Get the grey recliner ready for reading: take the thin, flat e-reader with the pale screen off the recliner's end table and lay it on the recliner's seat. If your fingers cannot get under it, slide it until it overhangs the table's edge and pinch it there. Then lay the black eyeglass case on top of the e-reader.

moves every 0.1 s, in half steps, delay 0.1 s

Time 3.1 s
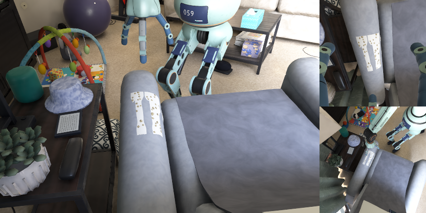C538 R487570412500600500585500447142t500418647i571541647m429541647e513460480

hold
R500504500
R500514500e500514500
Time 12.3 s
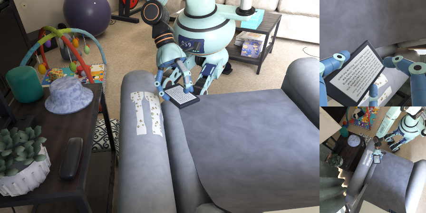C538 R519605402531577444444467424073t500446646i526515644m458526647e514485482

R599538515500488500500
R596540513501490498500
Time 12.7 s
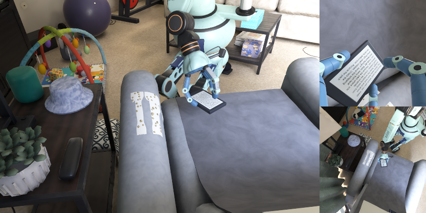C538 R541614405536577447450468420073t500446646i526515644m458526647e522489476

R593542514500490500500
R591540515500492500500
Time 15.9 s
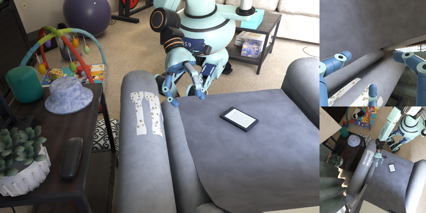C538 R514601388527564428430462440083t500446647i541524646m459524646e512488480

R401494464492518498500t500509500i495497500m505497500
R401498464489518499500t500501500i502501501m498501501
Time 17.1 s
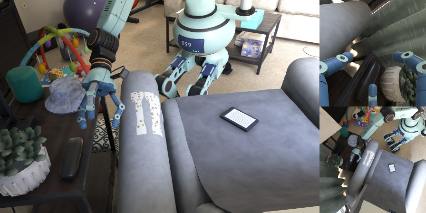C538 R449603365498548412413456477081t500451647i542524646m458524647e490518475

R434516474493512501500
R446514478495510501500
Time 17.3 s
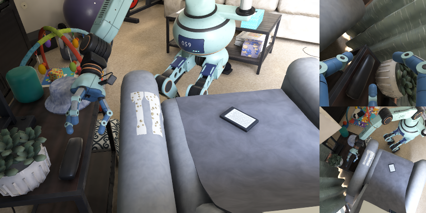C538 R442605362495546411412456482081t500451647i542524646m458524647e488526474

R459510483495510501500
R472508489
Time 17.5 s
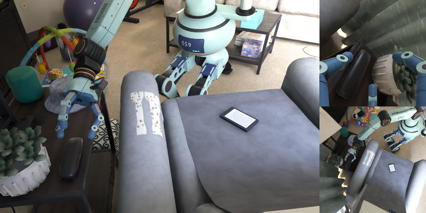C538 R437606361492545411411456486081t500451647i542524646m458524647e487530474

R483504493
R495502497499502502500
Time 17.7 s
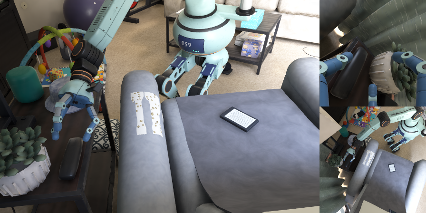C538 R435607360491544411411456487081t500451647i542524646m458524647e486533474

hold
hold
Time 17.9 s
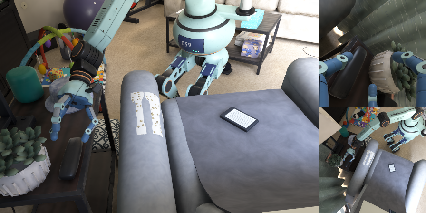C538 R435607360490544411412455488081t500451647i542524646m458524647e486533474

R500514488
R503528479
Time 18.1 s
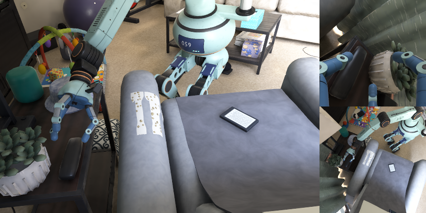C538 R435607359490544411412455488081t500451647i542524646m458524647e486535474

R504540477
R502540480
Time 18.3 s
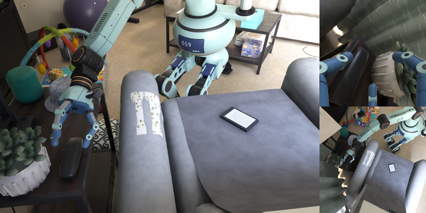C538 R435612356490544411412455488081t500451647i542524646m458524647e487541473

R502538485500498500500
R501530487
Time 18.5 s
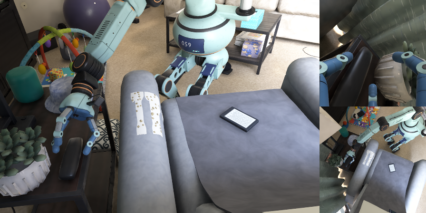C538 R435616354491544411412455487081t500451647i542524646m458524647e487548473

R500522491
R501518494t500506500i495497500m505497500
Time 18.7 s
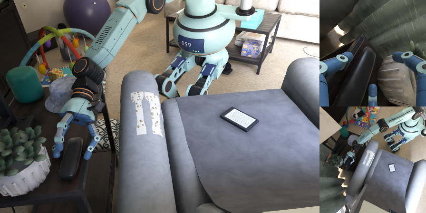C538 R435619353491544411412455487081t500451647i542524646m458524647e487553473

R499512497t500512500i489494500m510494500
R500510500t500512500m510494500
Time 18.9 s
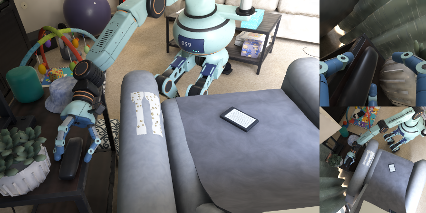C538 R436620353491544411412455487076t500454647i540523647m460523647e487554473

R500508500t500512500i490494500m510494500
R500506500t500512500i490494500m511494500
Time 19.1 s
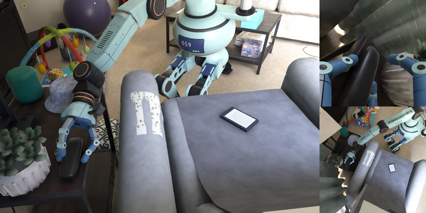C538 R435621353491544411412455487057t500464647i532518647m468519647e487556473

Rt500511500i490494500m511494500
R500500500t500502499i498499499m502498499
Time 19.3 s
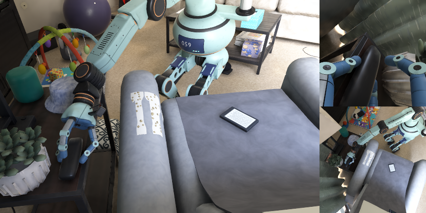C538 R435621353491544411412455487048t500469648i526515647m471519648e487557473

Rt500504498i497499498m506493497
Rt500505497i497498498m507491496
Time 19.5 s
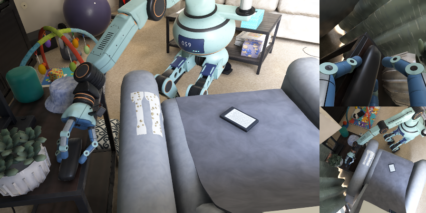C538 R435621353491544411412455487048t500468647i525514646m471519647e487557473

R500496500t500509497i493496498m510491496
R500482500t500510497
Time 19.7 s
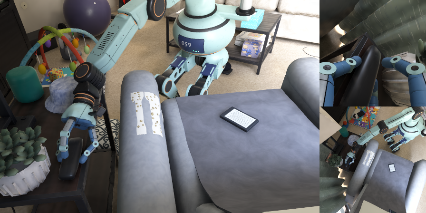C538 R435621353491544411412455487044t500468647i522512645m472518646e487556473

R500466500m509491497
R502448501
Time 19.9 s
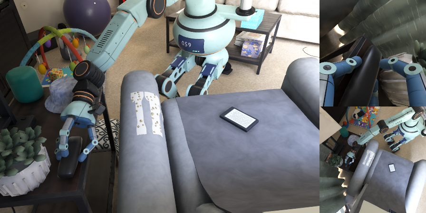C538 R435618353491544411412455487042t500469647i519511644m473519646e487552472

R508434502
R530432512500496500500
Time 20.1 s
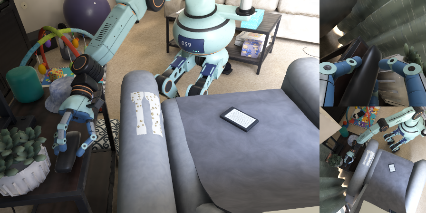C538 R436610353491544411412455487041t500469647i518510644m472519646e487543472

R556442527500490500500m508489497
R578458537500486500500
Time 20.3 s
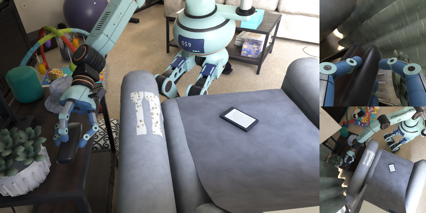C538 R442604356494543410412455484041t500469647i518510644m472519646e489531472

R589476542501484498500
R592488541503484499500
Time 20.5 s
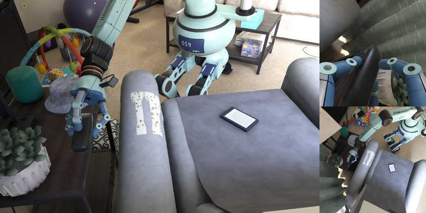C538 R452601360498543410413455480041t500469647i518510644m472519647e491520473

R595492543501484498500
R595498543500484500500
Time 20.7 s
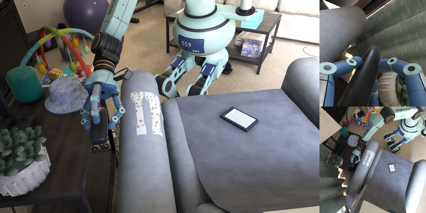C538 R462600365503544410414455475041t500469647i518510644m472518647e494513474

R597500544500482500500
R596500541501484498500
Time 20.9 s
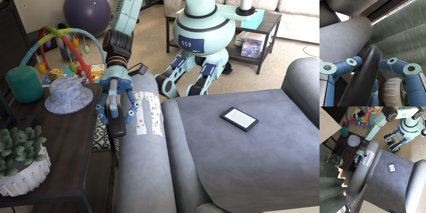C538 R470600369507543410416454471041t500469647i518510644m472518647e496510475

R595500543501484498500
R596502541500482500500m508488497
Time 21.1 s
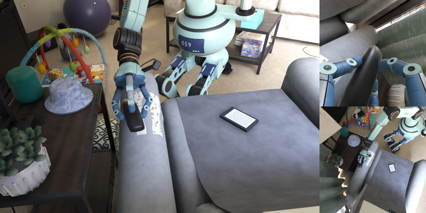C538 R483600374513543411418455466041t500469647i518510644m472518647e500503476

R595504543500482500500
R596508541501484498500
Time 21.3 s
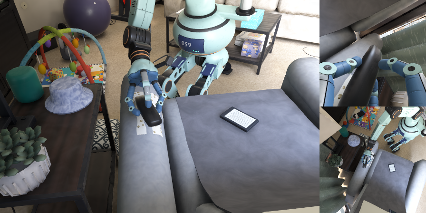C538 R494600379519543412420454461041t500469647i518510644m471518647e503499477

R595510540501484498500
R598516542501484498500
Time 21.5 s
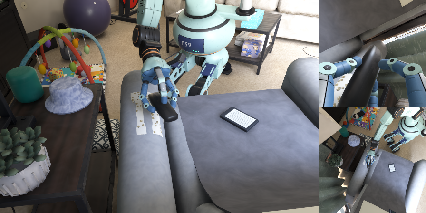C538 R505601384524544413422455456041t500469647i518510644m471518647e506497476

R594518542500484500500
R594524542500482500500
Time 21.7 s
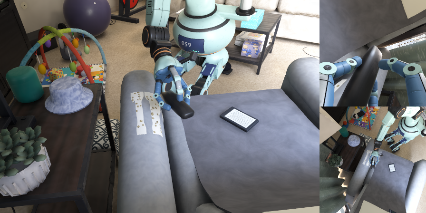C538 R515603388528544415425455452041t500469647i518510644m471518647e508496476

R592528541500484500500
R589532542500484500500
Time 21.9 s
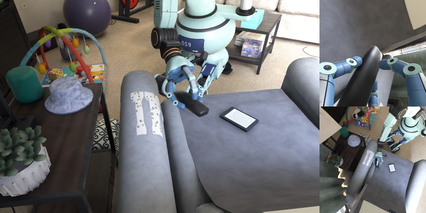C538 R525606393533544416428455448041t500469647i518510644m471518647e511497474

R587532541500484500500
R587536538501484498500
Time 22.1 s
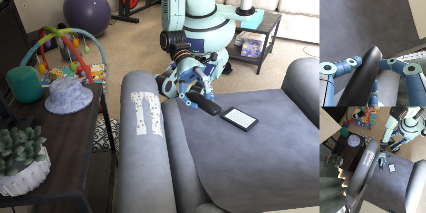C538 R535609397538544418431454444041t500469647i518510644m471518647e514498472

R588540539501484498500
R585540537500484500500
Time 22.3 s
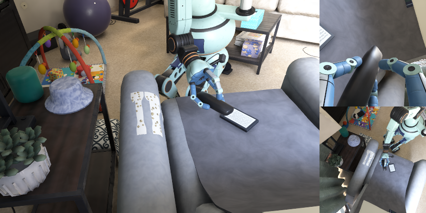C538 R545614402543544421434455440041t500469647i518510644m471518647e517501469

R585540537500486500500
R579538536500488500500
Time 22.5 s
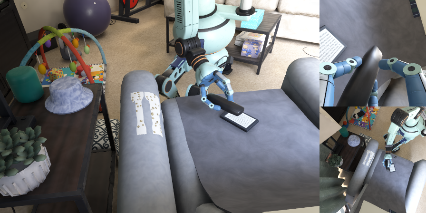C538 R553617405546544423437455437041t500469647i518510644m471518647e519503468

R570536531500490500500
R555542524
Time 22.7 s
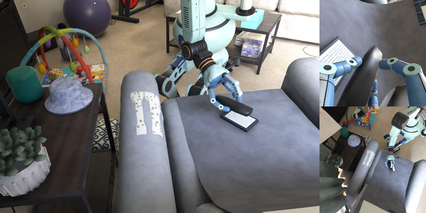C538 R563622409550544425440454434041t500469647i518510644m471518647e524509464

R537546519
R520546509
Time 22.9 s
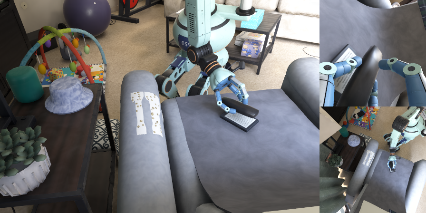C538 R567627411550544425441455434041t500469647i518510644m471518647e527514461

R507542504
R500530500
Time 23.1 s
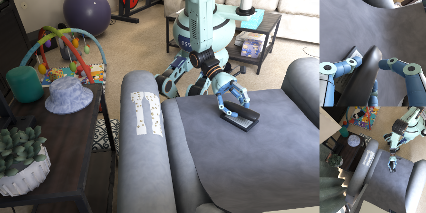C538 R568632412550544425441455433041t500469647i518510644m471518647e528518460

R499518502
R500508500
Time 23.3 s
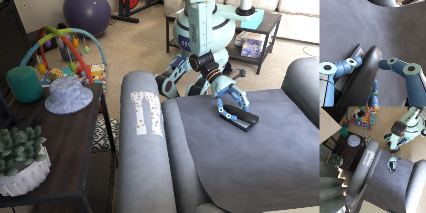C538 R568634412550544425441455433041t500469647i518510644m471518647e528521459

hold
hold
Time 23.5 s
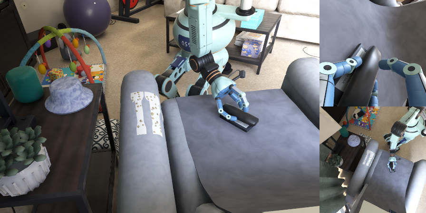C538 R568635412550544425441455433041t500469647i518510644m471518647e528521459

Rt500506499m507492498
Rt500502499m502497499
Rt500499500i501501500m499500500
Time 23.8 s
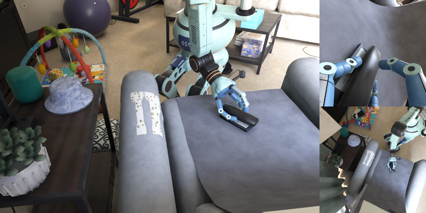C538 R568635412550544425441455433042t500468647i518510644m471518647e528521459

Rt500497500i503502500m497501500
Rt500498500m498501500
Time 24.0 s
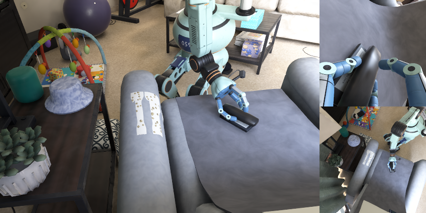C538 R568635412550544425441455433044t500467647i518511644m470518647e528521459

Ri502501500
Rt500495500i507504501m495502500
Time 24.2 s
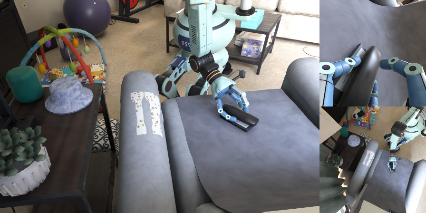C538 R568635412550544425441455433047t500466647i520512644m469519647e528521459

R500498500t500493500i513507502
R501492498t500496500i511506502m498501500
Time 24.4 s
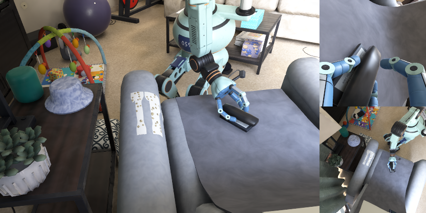C538 R568635412550544425441455433050t500465647i522513644m468519647e528521459

R501476498t500493500i512507502m495502500
R500460500i508505501
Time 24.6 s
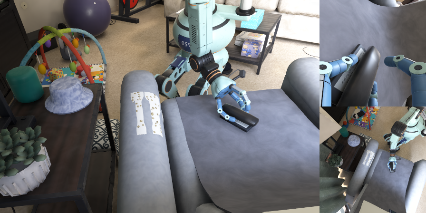C538 R568633412550544425441455433062t500460647i531518646m465521647e528518460

R497442505
R492426509i503502500
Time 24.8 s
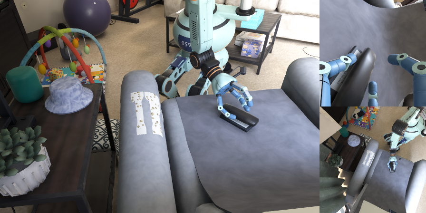C538 R568628412550544425441455433071t500456647i536521647m462522647e528512462

R487422518
R483428525
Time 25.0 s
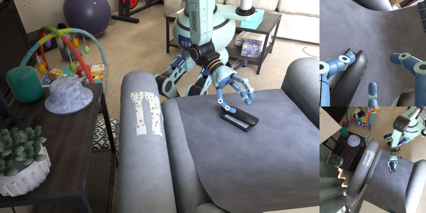C538 R567619413550544425441455434073t500455647i538522647m461522647e527503466

R482436527
R484448523
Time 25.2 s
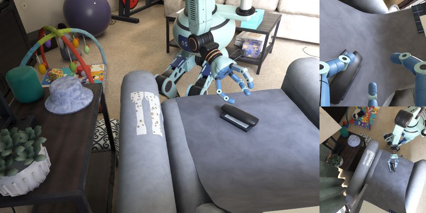C538 R565612416550544425441455434073t500455647i538522647m461522647e525496470

R488462516
R491474511
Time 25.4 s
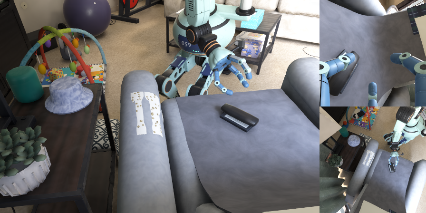C538 R564606419550544425441455433073t500455647i538522647m461522647e525492473

R496486507
hold
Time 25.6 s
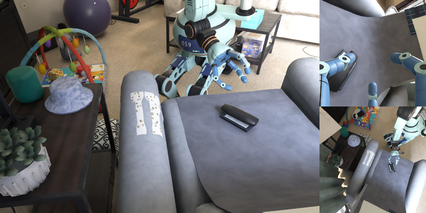C538 R563604420550544425441455434073t500455647i538522647m461522647e524490475

hold
hold
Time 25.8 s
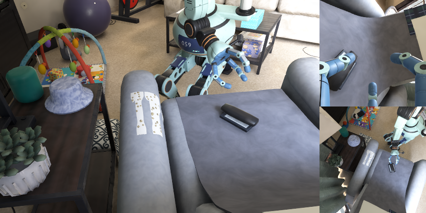C538 R563604420550544425441455433073t500455647i538522647m461522647e524490475

hold
hold
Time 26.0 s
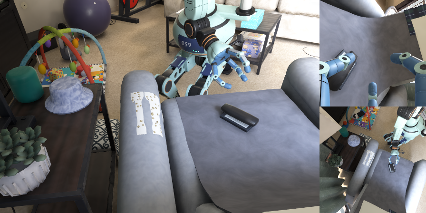C538 R563604420550544425441455433073t500455647i538522647m461522647e524490475

hold
hold
